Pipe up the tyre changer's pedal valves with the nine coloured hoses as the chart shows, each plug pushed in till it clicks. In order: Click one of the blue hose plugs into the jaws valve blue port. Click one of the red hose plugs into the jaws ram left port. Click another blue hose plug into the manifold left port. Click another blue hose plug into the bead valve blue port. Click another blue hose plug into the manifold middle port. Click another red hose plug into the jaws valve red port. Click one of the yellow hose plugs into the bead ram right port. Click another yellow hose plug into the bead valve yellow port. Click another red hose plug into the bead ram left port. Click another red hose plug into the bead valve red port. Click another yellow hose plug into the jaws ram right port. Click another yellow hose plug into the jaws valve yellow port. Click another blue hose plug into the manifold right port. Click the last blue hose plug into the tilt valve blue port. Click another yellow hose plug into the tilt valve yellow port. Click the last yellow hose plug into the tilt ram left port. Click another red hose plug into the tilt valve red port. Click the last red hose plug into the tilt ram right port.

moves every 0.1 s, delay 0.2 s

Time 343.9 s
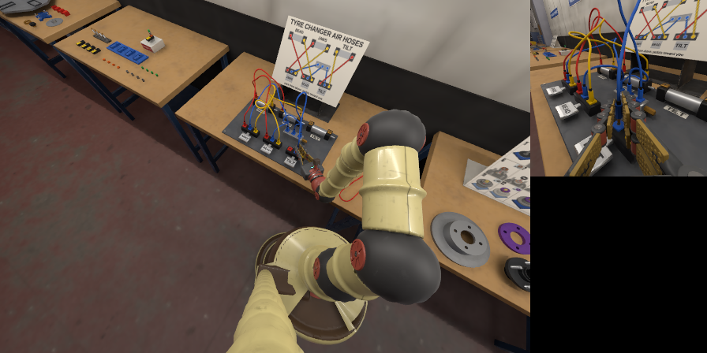C565 R547688375471520594595497530012e566570302

hold
hold
R500500498
R500501498
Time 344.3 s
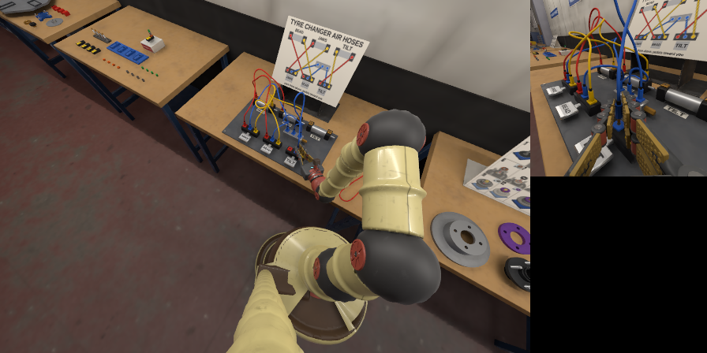C565 R547688375471521594595497530012e566570302

R500502499
R500502499
R501502499
R501502498
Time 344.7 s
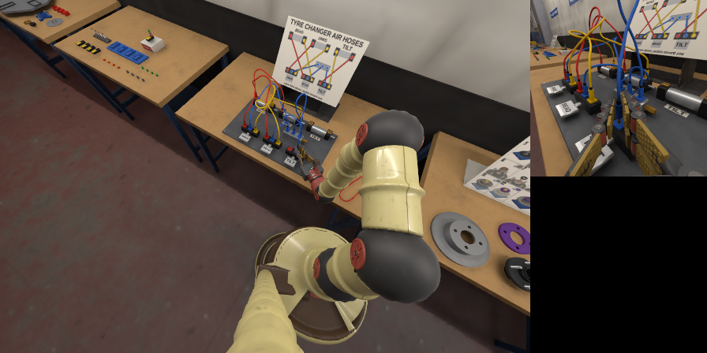C565 R547689374471521594595497530012e566571302

hold
R500500498
hold
hold
